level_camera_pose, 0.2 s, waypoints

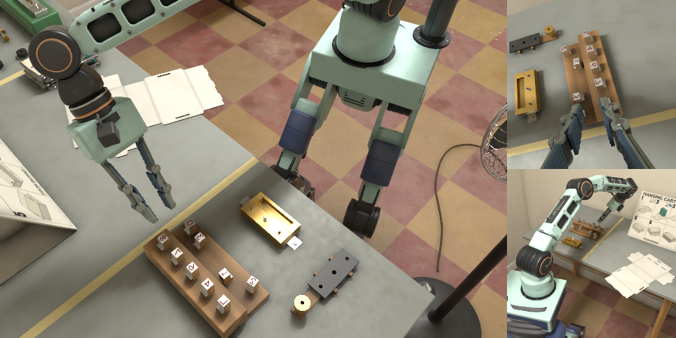R -167 621 403, 38 86 -34, -71 3 -71, 27. Base. Camera 1557, 0 79 61, 100 0 0
R458655351538586466429503429027 B500500500

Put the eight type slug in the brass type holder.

R458659348536586465429501430027
